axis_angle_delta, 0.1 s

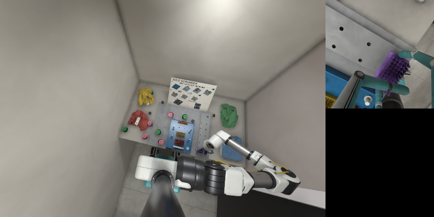R 229 -318 847, 0 0 -100, -100 7 0, 93, tips 0 53 154, 46 25 200, -47 24 200. Base. Camera 31 -2 2033, 40 7 -91, 16 -99 -1

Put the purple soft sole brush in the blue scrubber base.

position: 0.1 0.1 0.9; rotation: 0.34 0.93 0.16 0.1; gripper: 7.8; thumb: 0.0 0.0 0.0; index: -2.5 -0.6 -0.3; middle: 2.6 -0.6 -0.3
base: 0.0 0.0 0.0
